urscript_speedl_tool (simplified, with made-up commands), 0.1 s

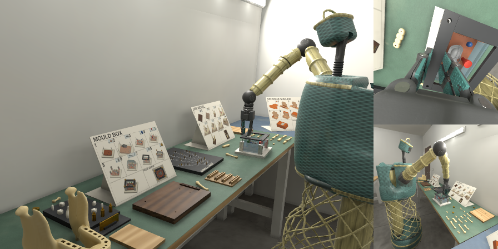R 410 506 2041, 0 100 0, 90 0 -44, 26. Base. Camera 1487, 1 22 97, 100 -4 0

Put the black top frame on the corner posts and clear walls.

speedl(in_tool([-0.003, 0.002, 0.018, 0.00, 0.00, 0.00]), a=5)
rq_move(255)
set_base([0.000, 0.000, 0.00])
